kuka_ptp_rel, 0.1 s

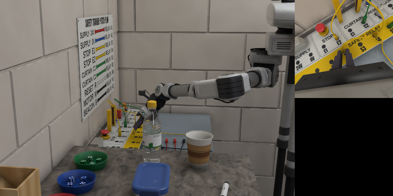R joints -73 93 103 116 -63 -46 -41, 789 85 97, 59 -16 -79, -25 -97 1, 12. Torso joints 686. Base. Camera 363 1634 641, 23 -94 -25, -97 -24 0

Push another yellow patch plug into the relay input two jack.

PTP_REL {A1 0.13, A2 -0.28, A3 0.36, A4 -0.18, A5 0.49, A6 0.17, A7 -0.17}
GRIP(0.0)
